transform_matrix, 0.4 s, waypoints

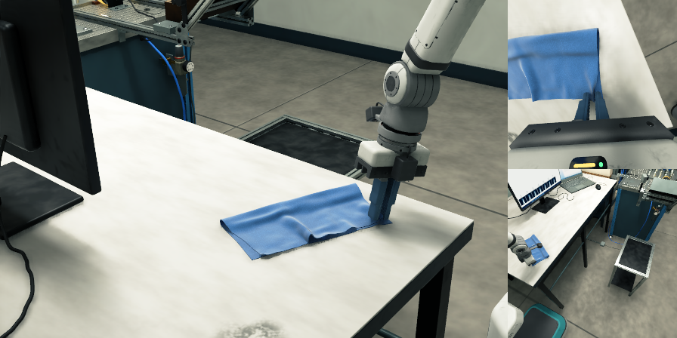R 424 39 20, 9 19 -98, -43 -88 -20, 10. Camera -68 900 616, 59 -66 -46, -76 -65 -3
matrix: 0.900 -0.427 0.086 0.424 -0.435 -0.881 0.185 0.039 -0.004 -0.204 -0.979 0.020; gripper: 0.010

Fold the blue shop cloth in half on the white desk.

matrix: 0.900 -0.429 0.070 0.422 -0.435 -0.886 0.159 0.035 -0.006 -0.173 -0.985 0.020; gripper: 0.018
